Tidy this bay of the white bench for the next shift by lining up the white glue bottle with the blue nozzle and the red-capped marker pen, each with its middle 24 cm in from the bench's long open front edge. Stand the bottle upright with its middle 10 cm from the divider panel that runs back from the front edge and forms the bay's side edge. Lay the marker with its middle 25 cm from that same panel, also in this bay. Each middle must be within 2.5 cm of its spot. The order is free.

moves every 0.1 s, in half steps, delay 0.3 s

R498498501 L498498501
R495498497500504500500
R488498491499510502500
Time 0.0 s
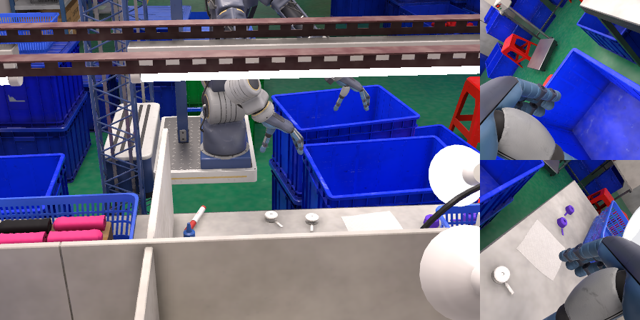C528 R532687615500600500600500506081t513490603i518589604m503590605r489590602e492591672 L594690694500600500400500494081t513510603i518411604m503411605r489410602e512596732

R477498479499520504500 L498498499
R466498466500534506500
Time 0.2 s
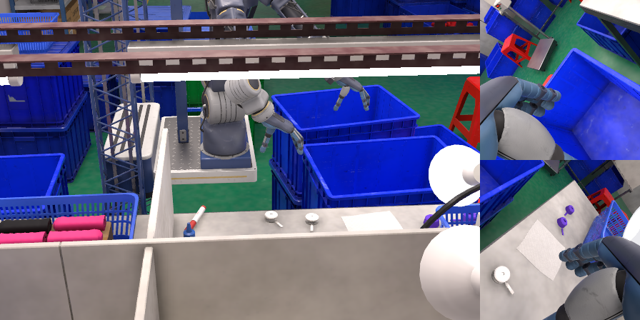C528 R532687615500600500600500506081t513490603i518589604m503590605r489590602e492591672 L594690695500600500400500494081t513510603i518411604m503411605r489410602e512596732

R455498451501546511500
R446498438503556513500
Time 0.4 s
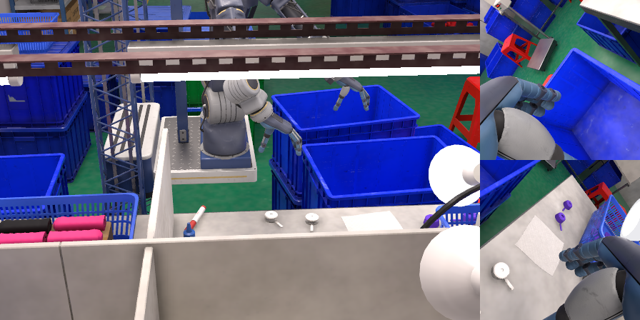C528 R530687613499600500600501501081t513490603i518589604m503590605r489590602e492591673 L594690695500600500400500494081t513510603i518411604m503411605r489410602e512596732

R439498434505562512500
R435500433505564512500t500501500i500499500m500499500r500499500
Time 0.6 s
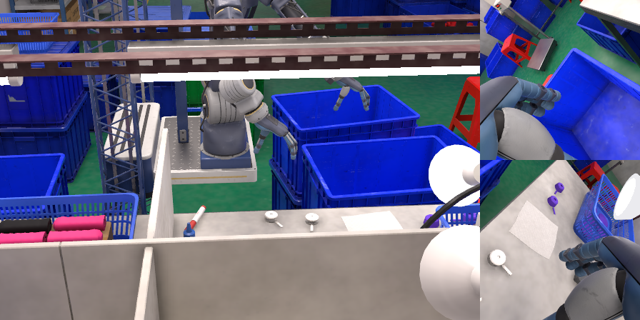C528 R526687608496600501599504486081t513490603i518589604m503590605r489590602e491591673 L594690694500600500400500494081t513510603i518411604m503411605r489410602e512596732

R433500434506564510500t500511501i500488501m500488500r500488500
R433498434505564505500t500512501i500486501
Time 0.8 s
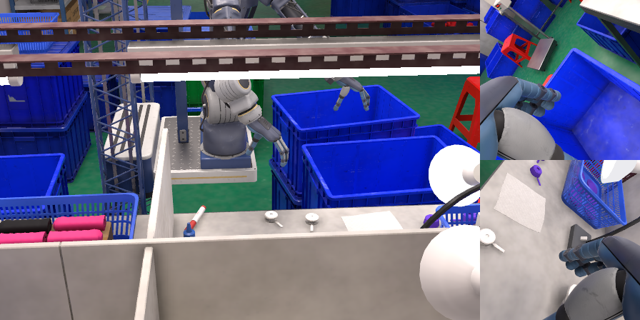C528 R520687601491600504593510464081t513490603i518589604m503590605r489590602e491591672 L594690694500600500400500494081t513510603i518411604m503411605r489410602e512596732

R433498434503562503500t500514500i500487500m500488500r500489500
R435498435499562502500t500504500i500499500m500499500r500494500
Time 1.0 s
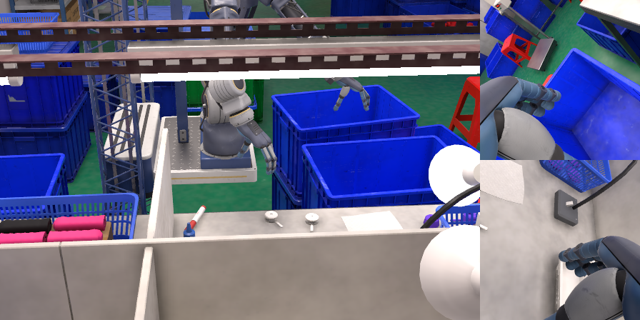C528 R513687594489599509581514443081t513491604i518587605m503589605r489589602e491592670 L594690694500600500400500494081t513510603i518411604m503411605r489410602e512596732

R437500435498564501500t501517500i500492500m500495500r500494500
R439502434494564498500t500507500i500496500m500498500
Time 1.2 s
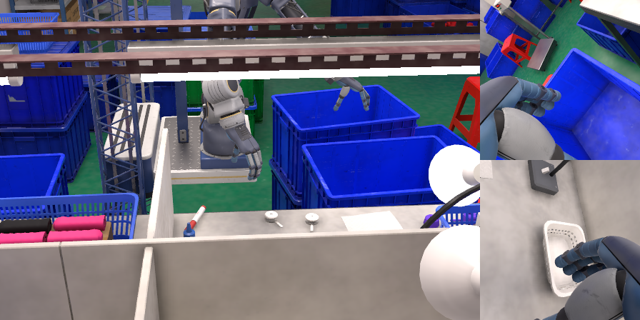C528 R505687587490599513565517426065t513500605i518576605m503579605r490579602e491592667 L594690694500600500400500494081t513510603i518411604m503411605r489410602e512596732

R439510436490564497500t501518498i500489499m500494499
R437524435488564499500t499494500i500502500m500497500
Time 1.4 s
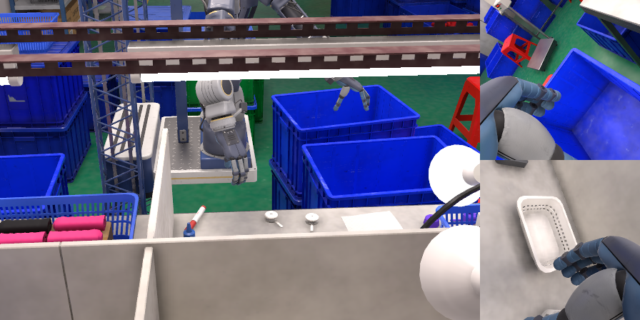C528 R498687580493599515545517412059t513504604i518575605m503577605r490575602e492593663 L594690694500600500400500494081t513510603i518411604m503411605r489410602e512596732

R437542435487564501500
R436558437487562501500
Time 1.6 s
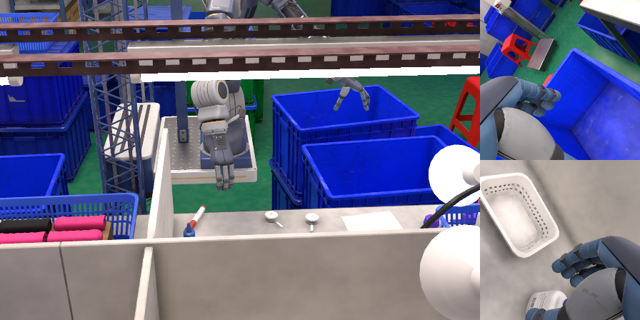C528 R492688572497599514522515404046t513513605i518569605m503574605r490572602e493594659 L594690694500600500400500494081t513510603i518411604m503411605r489410602e512596732

R443560443487554503500t500496500
R454554455489544503500
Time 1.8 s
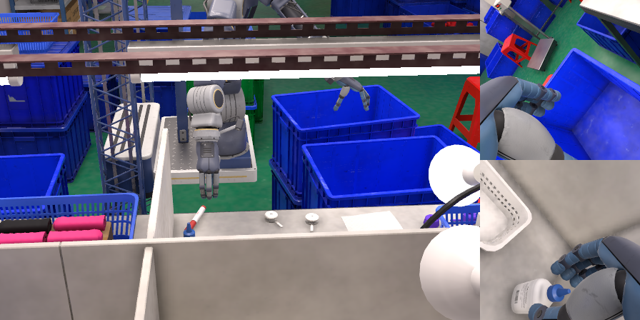C528 R485691565500599510498510401044t513514604i518568605m503572605r490572602e494596653 L594690694500600500400500494081t513510603i518411604m503411605r489410602e512596732

R469540469491532504500
R481524485495520503500
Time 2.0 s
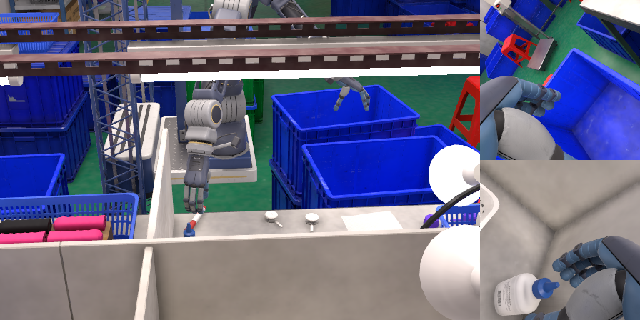C528 R478698558502600506476506403051t512508605i518571605m503572605r490572602e498599645 L594690694500600500400500494081t513510603i518411604m503411605r489410602e512596732

R489510493
hold
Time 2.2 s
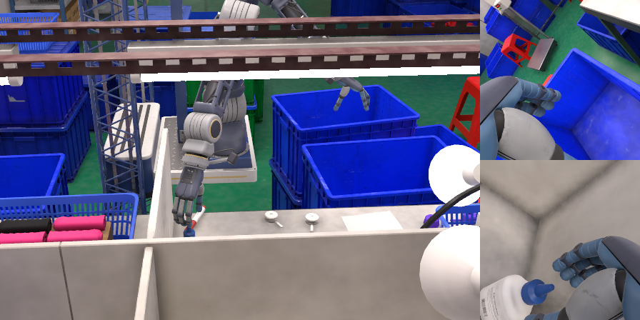C528 R474704553501600502461502408052t512507605i518572605m503572605r490572602e502604637 L594690694500600500400500494081t513510603i518411604m503411605r489410602e512596732

R498500501500500500500
hold
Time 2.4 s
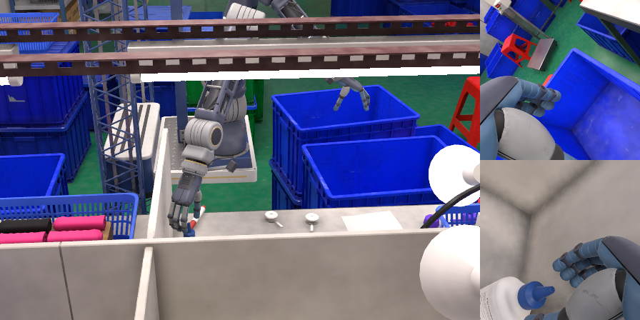C528 R473706552500600500456500410052t512507605i518572605m503572605r490572602e506606633 L594690694500600500400500494081t513510603i518411604m503411605r489410602e512596732

hold
R498498501
hold
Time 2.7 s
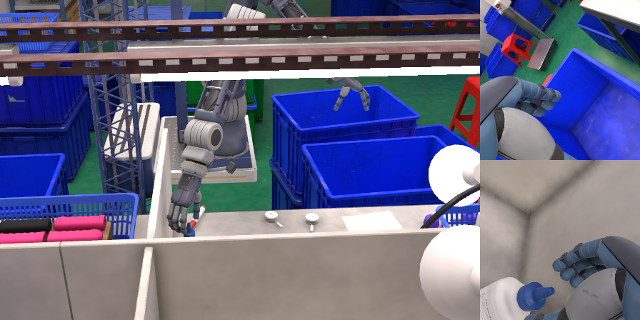C528 R473706551500600500456500410052t512507605i518572605m503572605r490572602e506607633 L594690694500600500400500494081t513510603i518411604m503411605r489410602e512596732

R495496503
hold
R498498501
hold
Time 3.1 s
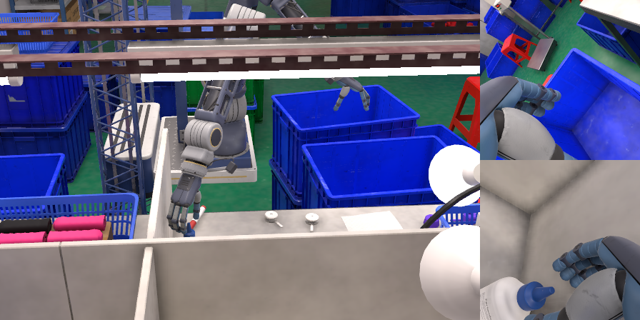C528 R472706551500600500456500410052t512507605i518572605m503572605r490572602e506607633 L594690694500600500400500494081t513510603i518411604m503411605r489410602e512596732

hold
R498506499
R498516499
R499528498
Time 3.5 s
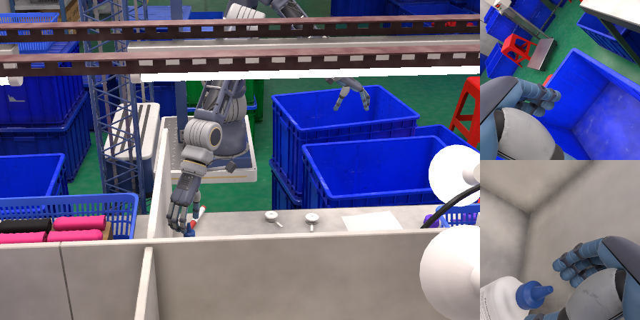C528 R472706552500600500456500410052t512507605i518572605m503572605r490572602e506607633 L594690694500600500400500494081t513510603i518411604m503411605r489410602e512596732

R501536498
R500532500
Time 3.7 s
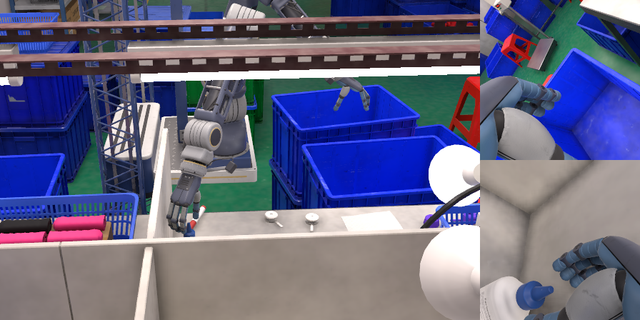C528 R472706552500600500456500410052t512507605i518572605m503572605r490572602e505607633 L594690694500600500400500494081t513510603i518411604m503411605r489410602e512596732

R498520499
R498510499
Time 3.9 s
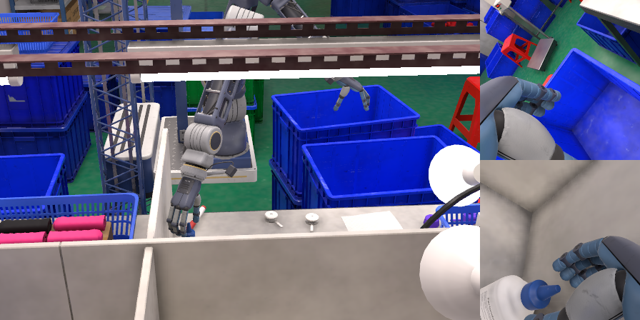C528 R472709551500600500456500410052t512507605i518572605m503572605r490572602e504608631 L594690694500600500400500494081t513510603i518411604m503411605r489410602e512596732

hold
hold
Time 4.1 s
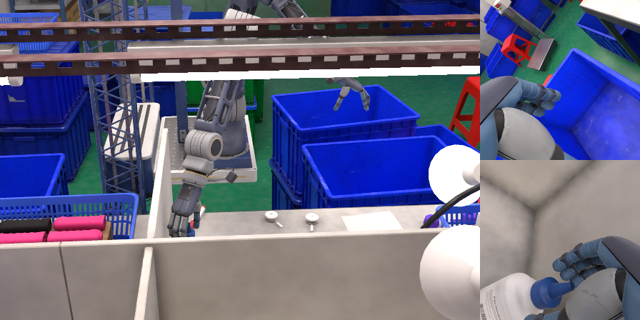C528 R472713551500600500456500410052t512507605i518572605m503572605r490572602e503609628 L594690694500600500400500494081t513510603i518411604m503411605r489410602e512596732

Rt500505500i500495500m500494500r500494500
Rt500511500i500488500m500488500r500488500
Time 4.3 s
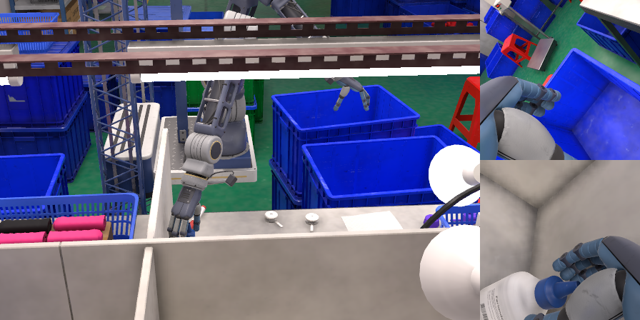C528 R472715551500600500456500410052t512507605i518572605m503572605r490572602e503610628 L594690694500600500400500494081t513510603i518411604m503411605r489410602e512596732

Rt500511500i500488500m500488500r500488500
Rt500511500i500488500m500488500r500488500
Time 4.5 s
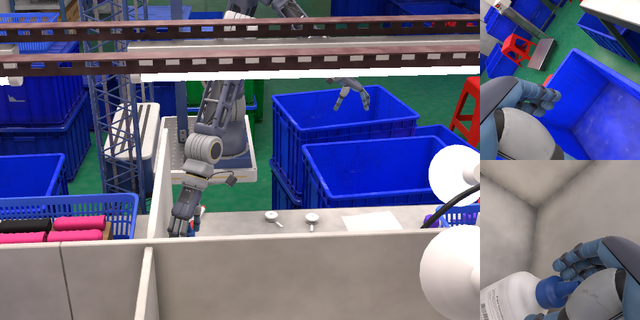C528 R472715551500600500456500410052t512507605i518572605m503571605r490572602e503610628 L594690694500600500400500494081t513510603i518411604m503411605r489410602e512596732

Rt500510500i500494500m500495500r500494500
Rt500504500i500494500m500494500r500495500
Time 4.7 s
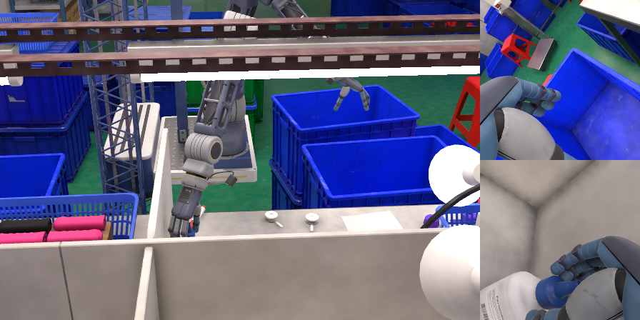C528 R472715551500600500456500410037t512514605i518564606m503563605r490564602e503610628 L594690694500600500400500494081t513510603i518411604m503411605r489410602e512596732

Rt501505498i500496499m500498499r500495500
Rt501512496i500492497m500496498
